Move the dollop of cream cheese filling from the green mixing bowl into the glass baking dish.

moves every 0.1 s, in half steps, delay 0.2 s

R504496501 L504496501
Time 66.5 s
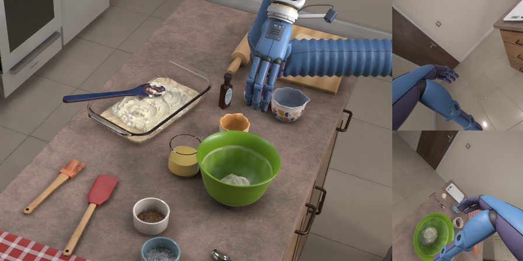C539 R557709545500600500461500408116t515473639i523611642m506611642r489611637e574749644 L680720451500600500539500592116t515527639i523389642m506389642r489389637e800724462

hold
R503500497500502502500e501500506
R503506488e500492516
R502514482501504502500e500484525
R499524477501508504500e501480531
R498536475499510504500e502476542
R493548478500510502500e504472552
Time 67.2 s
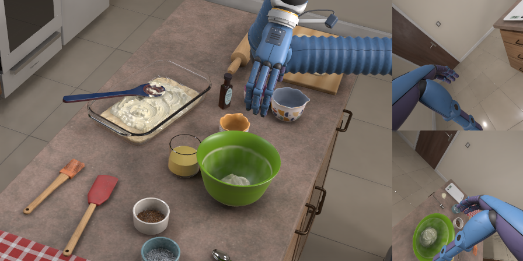C539 R557711543499600500460500408116t515473639i523611642m506611642r489612637e574747646 L680720451500600500539500592116t515527639i523389642m506389642r489389637e800724462

R489556485500510502500e506472559
R486564490498512500500e507476555
R484568496497512497500e509478556
R483568504497510497500e510482554
R485560509499510498500e509484547
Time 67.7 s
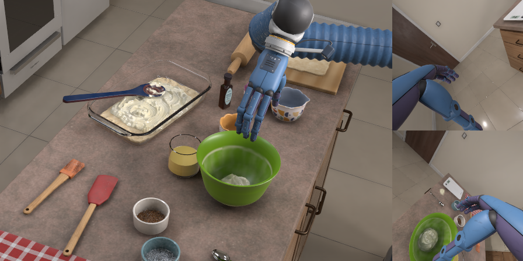C539 R554725537498600501451500413116t515473639i523611642m506611642r489612637e575739659 L680720451500600500539500592116t515527639i523389642m506389642r489389637e800724462

R489550510499508498500e508490535
R494532507
R497516505498502500500
hold
hold
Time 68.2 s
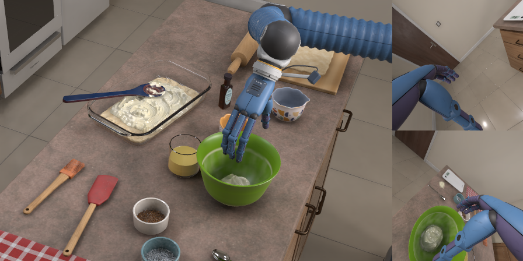C539 R549741539500600500445500417116t515473639i523611642m506611642r489612637e577736670 L680720451500600500539500592116t515527639i523389642m506389642r489389637e800724462

hold
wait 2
R506492501
R508490502
R506492501
hold
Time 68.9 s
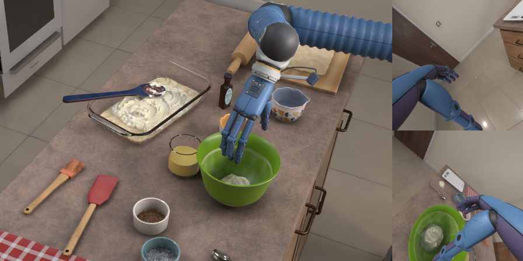C539 R549742539500600500444500417116t515473639i523611642m506611642r489612637e577736671 L680720451500600500539500592116t515527639i523389642m506389642r489389637e800724462

hold
R491512510t500502501i500497500m500497500r500497500
R479530518t500506502i500494500m500494500r500494500
R477552517t500509502i500491500m500491500r500491500
R483568510t500510502i500490500m500490500r500490500
R490580506i500490500m500489500r500489500
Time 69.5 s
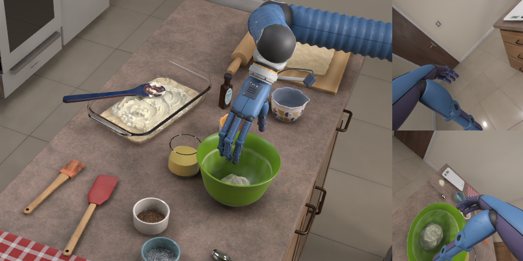C539 R547745541500600500444500417116t515475640i523607642m506608642r489608637e578735674 L680720451500600500539500592116t515527639i523389642m506389642r489389637e800724462

R497582505t500505500i500495500m500495500r500495500
R503580503t500503501i500495500m500495500r500495500
R505572503t500502502m500497500r500497500
R506564501t500504500i500497500
R504552501t500509503i500495500m500497500
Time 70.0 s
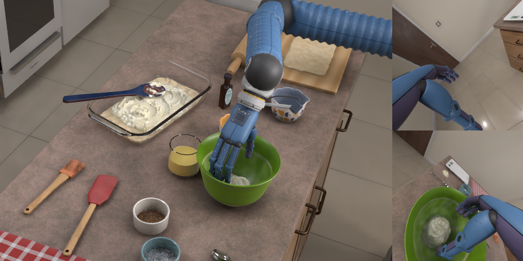C539 R544766542500600500444500417093t515487642i523595642m506595642r490596637e580734681 L680720451500600500539500592116t515527639i523389642m506389642r489389637e800724462

R504538499t499500500i500499500m500499500
R504526501t500499499i500501500
R504514501t500496495
Rt501495494m500502500
R501506502t501493494m500503500r499502500
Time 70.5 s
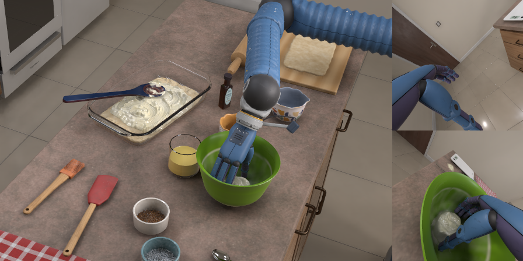C539 R545779542500600499444499417080t515495645i523591642m506590642r490591637e581734683 L680720451500600500539500592116t515527639i523389642m506389642r489389637e800724462

Rt501493496r499503500
Rt500491496m500504501
Rt500490496m500505501r499503500
Rt500489495
Rt499488495
Rt499487495m500506500r499504500
Rt499494497i500499500m500502500r499501500
R502506500t500503500i500496500m500497500r499497500
R502510500t500507501i500492500m500493500r500493500
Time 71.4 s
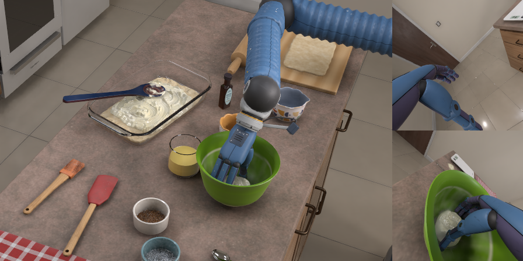C539 R545779542499600499444499417080t515496642i523592642m506590642r490592638e581734683 L680720451500600500539500592116t515527639i523389642m506389642r489389637e800724462

R500512500t500511502i500490500m500490500r500490500
R500510500t499512501i500489500m500489500r500489500
Rt499500500i500488500m500489500r500489500
Ri500488500m500488500r500489500
Ri500488500m500488500r500488500
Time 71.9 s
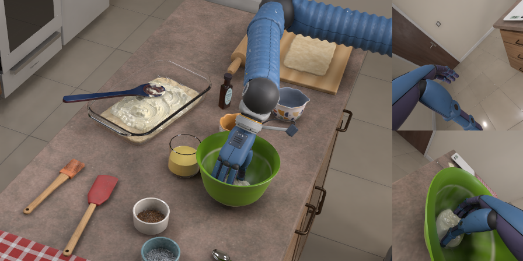C539 R545781542500600499444499417061t515505643i523582642m506580642r489580638e581734683 L680720451500600500539500592116t515527639i523389642m506389642r489389637e800724462

Ri500488500m500488500r500488500
Rt501500500i500487500m500488500r500488500
R504502501i500487499m500488500r500494499
Rt500512503i499494498m500498499
Rt500531504i498487495m500495497r500498499
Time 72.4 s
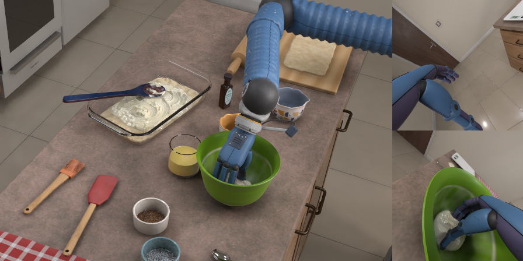C539 R544781542500600499444499417053t515498642i524566643m506565643r489563638e581734683 L680720451500600500539500592116t515527639i523389642m506389642r489389637e800724462

R503502503t501548502i497481491m500491495
Rt502547500i497480491r500497500
Rt503544498i497480492m499488496r500494500
Rt503540496i497480493m499486496r500490500
Rt504539495i498479493m499486496r500489499
